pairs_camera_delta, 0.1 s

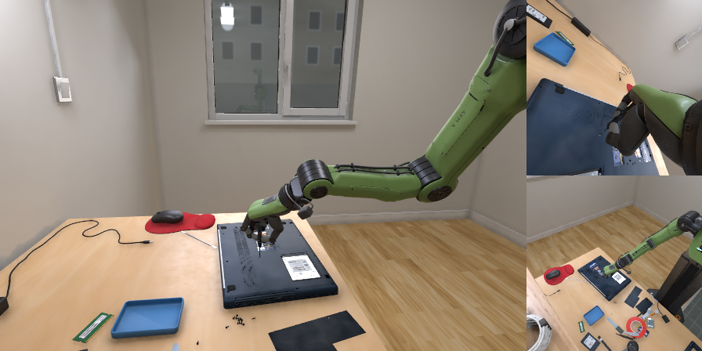R -8 165 713, -8 88 47, -96 -20 21, 0, tips 19 36 106, 19 57 108, 6 45 63, -10 43 56. Camera 1181, 1 -96 -27

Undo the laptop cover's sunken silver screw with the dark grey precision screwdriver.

position x=-10 y=+6 z=-4 rotation rx=+5.8 ry=-2.7 rz=-11.5 thumb thumb_x=+3 thumb_y=+21 thumb_z=-14 index index_x=+4 index_y=-20 index_z=-15 middle middle_x=+0 middle_y=+0 middle_z=+0 ring ring_x=+0 ring_y=+0 ring_z=+0
